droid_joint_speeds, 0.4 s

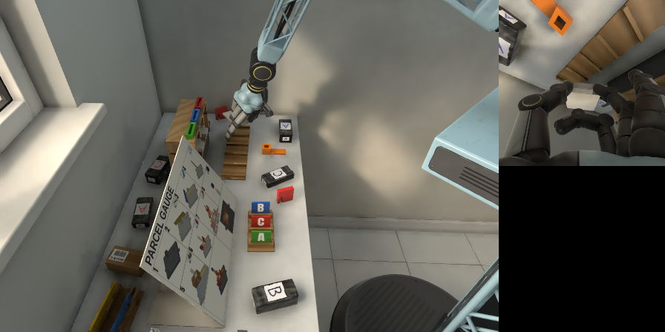R joints -15 60 -4 96 -34 6 -39, 828 141 126, 36 -3 -93, 7 100 0, 35, tips 0 -28 178, 30 91 178, 0 30 178, -30 -25 119. Torso joints 730. Base. Camera 18 814 840, 57 -48 -67, -65 -76 0

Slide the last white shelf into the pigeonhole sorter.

[0.20, -0.05, 0.20, 0.07, -0.24, -0.09, -0.30, 0.87, 0.000, 0.000, 0.000, 0.000, 0.000, 0.000, 0.000, 0.000, 0.000, 0.000, 0.000, 0.000, 0.000, 0.000, 0.000, 0.000]
